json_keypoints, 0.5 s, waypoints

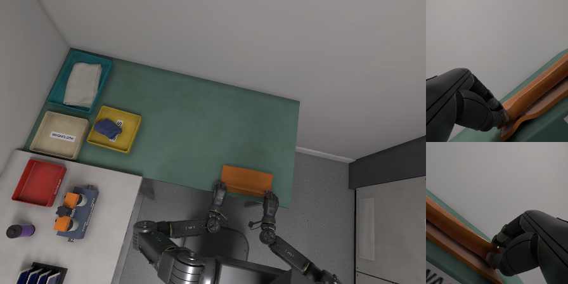R 415 -107 25, 74 4 -67, 67 -1 74, 0, tips 13 36 103, 18 49 105, 3 48 104, -10 44 103, -23 46 92. L 410 107 26, 74 -7 -67, -67 2 -74, 0, tips 12 -33 105, 15 -36 103, 4 -43 107, -10 -38 102, -23 -40 92. Base. Camera 217 255 1213, 32 -4 -95, 21 -97 11
{"right": {"points": [326.0, -112.7, 105.2, 408.6, -107.4, 17.7, 422.1, -107.5, 32.7], "thumb": [13.4, 35.8, 102.6], "index": [17.6, 49.4, 105.4], "middle": [3.3, 47.8, 104.5], "ring": [-10.0, 43.8, 102.6], "little": [-22.7, 45.6, 91.6]}, "left": {"points": [320.6, 115.6, 106.5, 403.0, 107.4, 19.0, 416.3, 107.0, 33.9], "thumb": [12.4, -33.3, 104.8], "index": [15.3, -36.1, 103.1], "middle": [3.8, -43.5, 106.6], "ring": [-10.0, -38.0, 102.4], "little": [-22.9, -39.8, 92.1]}, "base": [0.0, 0.0, 0.000]}

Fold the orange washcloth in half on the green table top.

{"right": {"points": [325.5, -112.4, 105.2, 408.4, -107.2, 18.0, 421.7, -107.3, 32.9], "thumb": [13.9, 40.3, 100.1], "index": [17.6, 44.9, 103.4], "middle": [3.3, 48.3, 104.0], "ring": [-11.0, 47.3, 102.6], "little": [-23.7, 49.1, 92.1]}, "left": {"points": [320.6, 115.6, 106.9, 402.9, 107.6, 19.3, 416.5, 107.2, 34.5], "thumb": [13.9, -43.8, 100.3], "index": [16.8, -36.6, 102.6], "middle": [3.3, -41.5, 104.1], "ring": [-11.0, -44.0, 102.9], "little": [-23.9, -43.8, 92.6]}}
